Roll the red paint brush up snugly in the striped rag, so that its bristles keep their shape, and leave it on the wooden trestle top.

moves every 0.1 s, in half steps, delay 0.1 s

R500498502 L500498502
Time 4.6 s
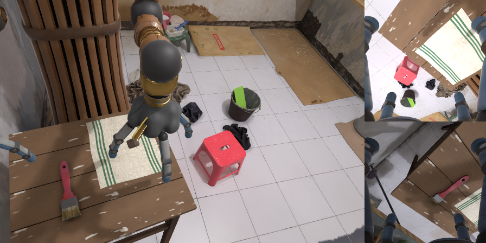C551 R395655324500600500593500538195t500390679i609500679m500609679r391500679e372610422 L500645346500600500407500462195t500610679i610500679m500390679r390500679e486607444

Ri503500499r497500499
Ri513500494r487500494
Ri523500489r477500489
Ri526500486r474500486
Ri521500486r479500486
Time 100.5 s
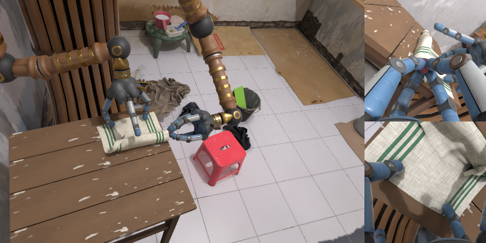C551 R475699407515591462407499462110t500435679i644500659m500565679r354500658e364660422 L519697395408500462500400499012t500516677i513500679m499483676r490500680e542640498

L498498502496500499500
Rt500500501 L497498504485500493500
L497496506475500490500e505496505
L497496506469500489500t500486492i471501481m502521487r529499480e515490505
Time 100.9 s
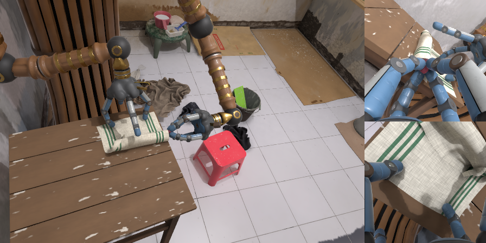C551 R475699407515591462407500462110t500435679i644500659m500565679r354500658e364660422 L519696395408500462496401510013t500516677i513500679m499483676r490500680e541640499

L497498506470500487500t500483490i468500478m501525484r532500476e506496501
L497498504470500487500t500481488i466500475m501528482r535500473e494502501
Rt500499500m498501501 L495498503468500487500t500480487i464500473m501529480r536500471e502500500
L495498503470500487500e512494502
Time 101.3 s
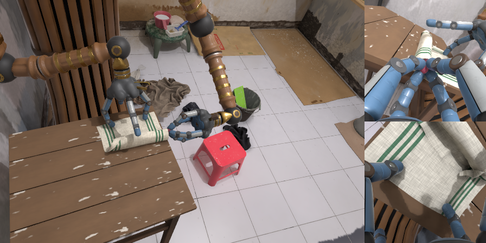C551 R475699407515591462407500462110t500435679i644500659m500565679r354500658e364660422 L518696396408500462486407534012t500516677i513500679m499484676r490500680e542639499

L497498504470500487500i464500474r536500472e504498501
Rt500500499 L497500504469500489500e492504499
L497500506469500489500e490506498
L495500505470500487500e502500500
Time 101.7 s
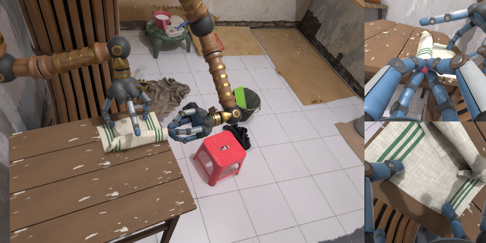C551 R475699407515591462407499462110t500435679i644500659m500565679r354500658e364660422 L518697397408500462478419555012t500516677i513500679m499484676r490500680e541639500

L495500503470500487500e512494502
L497502506470502487500e504498501
L497502508470500487500e494504501
L497500508467500489500e500498502
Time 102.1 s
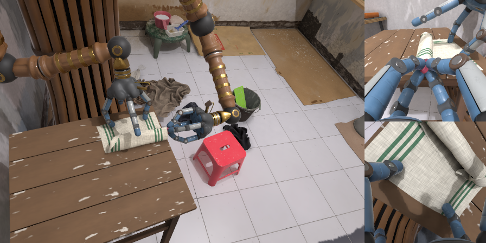C551 R475699407515591462407499462110t500435678i644500659m500565679r354500658e364660422 L518697398408500462470437572012t500516677i513500679m499484676r490500680e542639501

Rt500500501 L495500507468500487500e510492502
Rm497501500 L495502505470500487500e504498501
L497502506469500489500e496504499
L497504506469500489500e502500498
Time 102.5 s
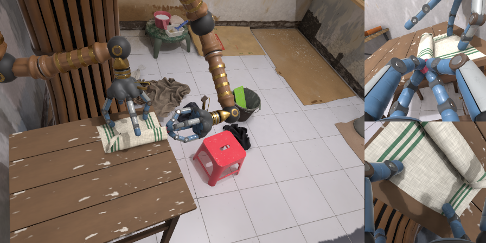C551 R475699407515591462407499462110t500436679i644500659m500565679r354500658e364660422 L517698399408499462465460585012t500516677i513500679m499484676r490500680e542639501

L497504506470500487500e508494499
L497502506470500487500e502498498
L497502504470500487500e496504499
Rt500499500 L495504503470500487500e502500498
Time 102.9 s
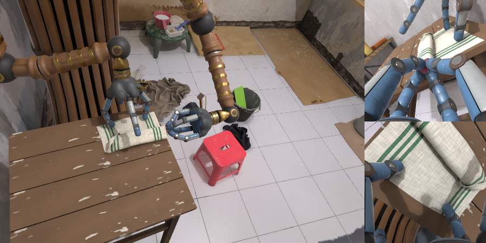C551 R475699407515591462407500462110t500436679i644500659m500565679r354500658e364660422 L517699400408500462462485591012t500516677i513500679m499484676r490500680e542638501

L497504506472500487500e511494498
L499502504483500493500e509494497
Rt500500499
Rm498501500 Lt500483489i467500477m501526483r533500475
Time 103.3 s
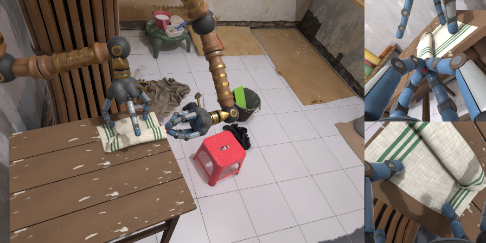C551 R475699407515591462407499462110t500435679i644500659m500565679r354500658e364660422 L517700401408499462462500592012t500516677i513500679m499484676r490500680e544638501

Lt500487492i473500482m501520488r527500481
L498498502498500498500
L496498501487500494500
Rt500500501 L496496501475500490500
L495494503472500487500t500486491i472500481m501521487r529500479
